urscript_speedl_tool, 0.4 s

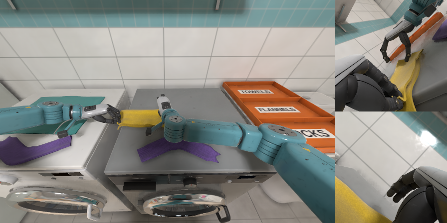R -31 349 434, -12 76 63, -14 -65 75, 57, tips 16 11 124, 21 83 125, 4 83 126. L -234 370 371, 49 84 22, -77 53 -35, 0, tips 15 -38 125, 21 -50 126, 4 -49 125. Base. Head 0 40. Camera 391, 0 65 76, 100 0 0

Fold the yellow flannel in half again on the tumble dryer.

speedl(in_tool([-0.001, 0.009, -0.014, 0.00, 0.00, 0.00]), a=5) # right
rq_move(96) # right
set_thumb([-0.003, 0.000, 0.001]) # right
set_index([0.000, 0.000, 0.000]) # right
set_middle([0.000, 0.000, 0.000]) # right
speedl(in_tool([0.000, 0.000, 0.000, 0.00, 0.00, 0.00]), a=5) # left
rq_move(255) # left
set_thumb([0.000, 0.000, 0.000]) # left
set_index([0.000, 0.000, 0.000]) # left
set_middle([0.000, 0.000, 0.000]) # left
set_base([0.000, 0.000, 0.000])
set_head([0.00, 0.00])
